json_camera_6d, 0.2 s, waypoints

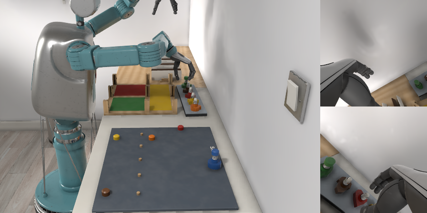R 119 -147 1628, 4 94 35, 100 -4 -1, 42, tips 15 18 125, 21 76 126, 4 75 125. L 24 -499 1700, 0 91 41, -97 10 -23, 96, tips 15 12 123, 21 -106 124, 4 -106 125. Base. Camera 652, 0 -91 -41
{"right": {"position": [0.119, -0.147, 1.628], "rotation": [-0.002, -0.351, 0.936, 0.999, -0.040, -0.013], "gripper": 0.042, "thumb": [0.015, 0.018, 0.125], "index": [0.021, 0.076, 0.126], "middle": [0.004, 0.075, 0.125]}, "left": {"position": [0.024, -0.499, 1.700], "rotation": [0.248, 0.394, -0.885, -0.969, 0.102, -0.226], "gripper": 0.096, "thumb": [0.015, 0.012, 0.123], "index": [0.021, -0.106, 0.124], "middle": [0.004, -0.106, 0.125]}, "base": [0.000, 0.000, 0.000]}

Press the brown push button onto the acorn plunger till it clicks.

{"right": {"position": [0.109, -0.123, 1.578], "rotation": [0.032, -0.359, 0.933, 0.999, -0.017, -0.041], "gripper": 0.042, "thumb": [0.015, 0.018, 0.125], "index": [0.021, 0.076, 0.126], "middle": [0.005, 0.075, 0.125]}, "left": {"position": [0.024, -0.499, 1.700], "rotation": [0.248, 0.395, -0.885, -0.969, 0.102, -0.226], "gripper": 0.096, "thumb": [0.015, 0.012, 0.123], "index": [0.021, -0.106, 0.124], "middle": [0.004, -0.106, 0.125]}, "base": [0.000, 0.000, 0.000]}
